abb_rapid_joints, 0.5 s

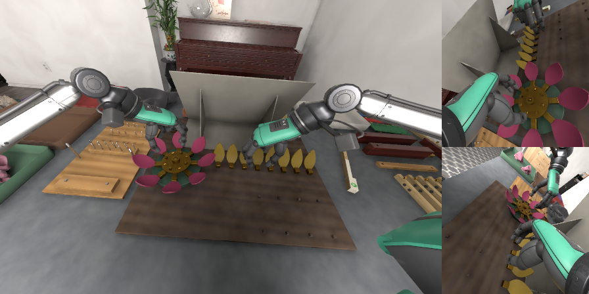R joints 72 93 -57 132 111 -59 -31, 384 -226 116, 0 0 -100, 40 91 0, 33, tips 15 23 125, 24 71 126, 6 71 125, -10 40 66, -21 40 59. L joints 81 34 -62 98 87 -72 -19, 517 9 111, -2 -1 -100, -25 97 -1, 58, tips 15 -11 125, 24 -84 126, 6 -84 125, -10 -40 66, -21 -39 59. Torso joints 181. Base. Camera 173 -27 427, 66 -25 -71, -29 -95 6
T_ROB_R: MoveAbsJ [71.5,93.0,-56.6,132.4,111.4,-58.6,-31.3], vmax, fine, tool0;
T_ROB_R: g_MoveTo 33.2;
T_ROB_R: Set_thumb [15.0,22.7,124.9];
T_ROB_R: Set_index [24.2,71.2,125.6];
T_ROB_R: Set_middle [5.9,70.7,124.9];
T_ROB_R: Set_ring [-9.9,40.1,65.9];
T_ROB_R: Set_little [-21.4,39.5,59.1];
T_ROB_L: MoveAbsJ [80.6,34.3,-61.5,97.8,87.2,-72.4,-18.7], vmax, fine, tool0;
T_ROB_L: g_MoveTo 57.7;
T_ROB_L: Set_thumb [15.2,-10.9,124.7];
T_ROB_L: Set_index [23.7,-83.6,125.6];
T_ROB_L: Set_middle [6.2,-83.6,125.5];
T_ROB_L: Set_ring [-9.8,-40.4,65.7];
T_ROB_L: Set_little [-21.4,-39.3,59.4];
Set_torso [181.0];
Set_base [0.0,0.0,0.0];

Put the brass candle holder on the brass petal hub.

T_ROB_R: MoveAbsJ [71.4,93.0,-56.7,132.4,111.3,-58.5,-31.3], vmax, fine, tool0;
T_ROB_R: g_MoveTo 33.3;
T_ROB_R: Set_thumb [14.9,22.0,124.8];
T_ROB_R: Set_index [24.1,71.2,125.6];
T_ROB_R: Set_ring [-9.9,40.1,65.4];
T_ROB_R: Set_little [-21.2,39.5,59.1];
T_ROB_L: MoveAbsJ [82.5,35.6,-61.8,94.7,78.1,-70.0,-3.8], vmax, fine, tool0;
T_ROB_L: g_MoveTo 62.3;
T_ROB_L: Set_thumb [15.3,-8.4,124.6];
T_ROB_L: Set_index [23.7,-85.5,125.6];
T_ROB_L: Set_middle [6.2,-85.5,125.6];
T_ROB_L: Set_ring [-9.8,-40.3,65.3];
T_ROB_L: Set_little [-21.3,-39.3,59.5];
Set_torso [181.9];
Set_base [0.1,-0.1,0.0];
